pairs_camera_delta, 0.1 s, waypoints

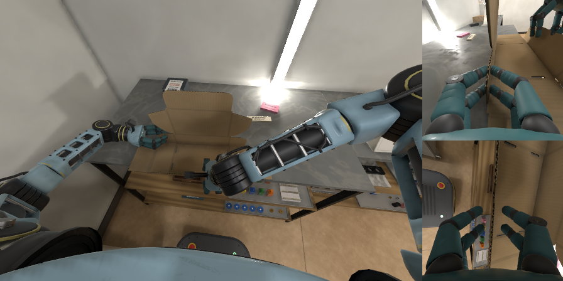R -4 122 511, -21 25 95, -1 -97 25, 31, tips 19 -24 131, 19 23 131, -19 23 131, -19 -23 131. L -196 -8 621, 96 13 23, 1 85 -53, 0, tips 18 2 131, 19 -11 130, -19 -13 131, -19 0 127. Base. Head 7 53. Camera 535, 0 -60 -80

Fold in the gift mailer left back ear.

R: position x=-1 y=+0 z=-1 rotation rx=-3.4 ry=+0.1 rz=+0.0 grip=+1 thumb thumb_x=+0 thumb_y=+0 thumb_z=+0 index index_x=+0 index_y=+0 index_z=+0 middle middle_x=+0 middle_y=+0 middle_z=+0 ring ring_x=+0 ring_y=+0 ring_z=+0 | L: position x=+0 y=-4 z=+3 rotation rx=-8.8 ry=-2.4 rz=-2.3 grip=+1 thumb thumb_x=+0 thumb_y=-15 thumb_z=-8 index index_x=+1 index_y=+33 index_z=-22 middle middle_x=+1 middle_y=+23 middle_z=-12 ring ring_x=+0 ring_y=-28 ring_z=-25 | base forward=+0 left=+0 turn_left=+0.0 | head pan=+0.3 tilt=-0.2
